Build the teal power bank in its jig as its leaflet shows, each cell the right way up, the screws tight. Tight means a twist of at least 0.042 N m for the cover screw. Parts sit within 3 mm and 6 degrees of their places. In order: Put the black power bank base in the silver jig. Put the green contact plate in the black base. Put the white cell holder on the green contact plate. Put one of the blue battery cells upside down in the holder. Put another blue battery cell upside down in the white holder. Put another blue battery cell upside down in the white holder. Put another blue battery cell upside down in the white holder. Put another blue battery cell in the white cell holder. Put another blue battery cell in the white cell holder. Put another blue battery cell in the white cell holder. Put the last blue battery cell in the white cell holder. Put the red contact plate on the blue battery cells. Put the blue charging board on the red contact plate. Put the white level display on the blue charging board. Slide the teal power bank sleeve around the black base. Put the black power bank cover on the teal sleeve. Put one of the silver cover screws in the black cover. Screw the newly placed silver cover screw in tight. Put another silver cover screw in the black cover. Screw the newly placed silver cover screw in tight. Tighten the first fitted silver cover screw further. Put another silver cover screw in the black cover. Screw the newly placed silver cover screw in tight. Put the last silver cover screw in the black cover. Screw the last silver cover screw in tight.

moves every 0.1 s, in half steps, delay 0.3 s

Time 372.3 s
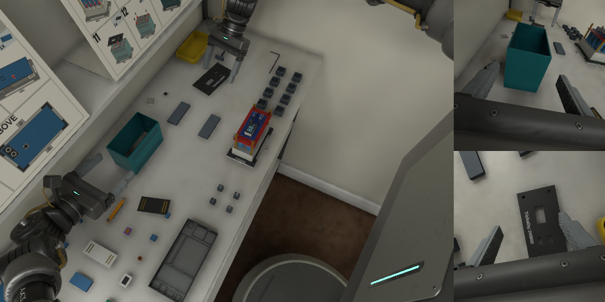C559 R497678421470586460421500561085e559586406 L438669341549522585587499450086e448615241

L529504550
L519502536
L510502522
L505502509
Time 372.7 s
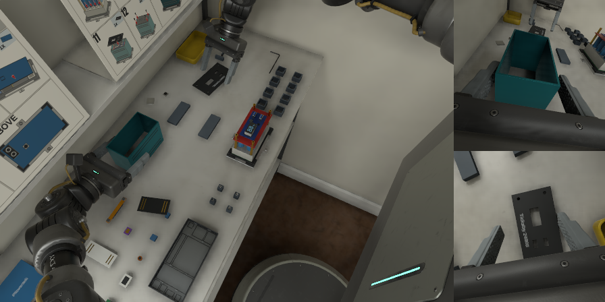C559 R495679421470587460421500561082e557587404 L446670354549522585587500450086e454616253

hold
hold
L498498501501500502494
L496500501501500502487
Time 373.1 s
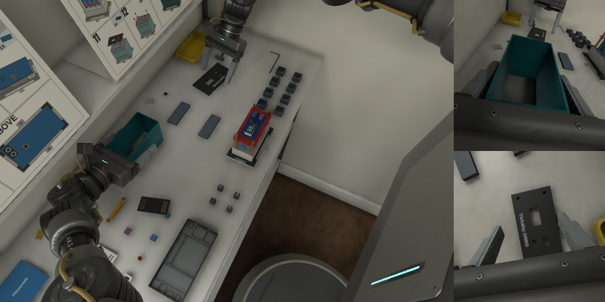C559 R495679421470587460421500561082e557587404 L449671360549522585587499450086e459617259

L496500501
L498500501
L496498501
hold
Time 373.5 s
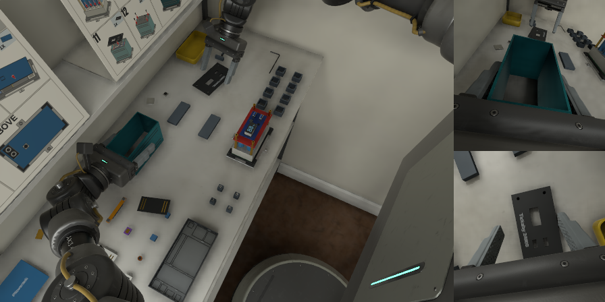C559 R495679421470587460421500561082e557587404 L448671360548522585587500450073e459617259

hold
L499500498500500500482
hold
hold
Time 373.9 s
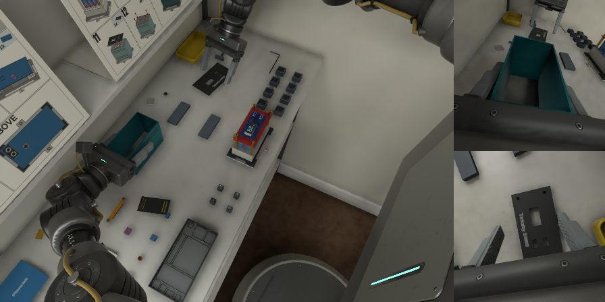C559 R495679421470587460421500561082e557587404 L448671360548522585587500450073e459617260

hold
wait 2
L502492499
L508484498
L522476490
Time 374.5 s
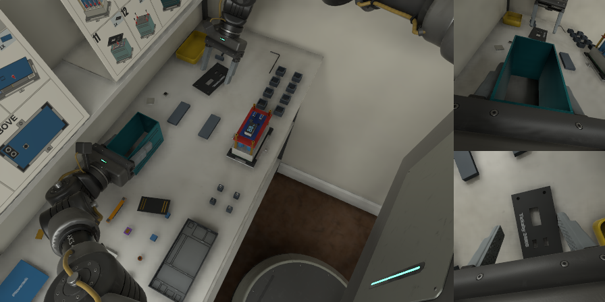C559 R495679421470587460421500561082e557587404 L448671360548522585587500450066e459617260

L542476480
L557474473
L569474472
L574472475
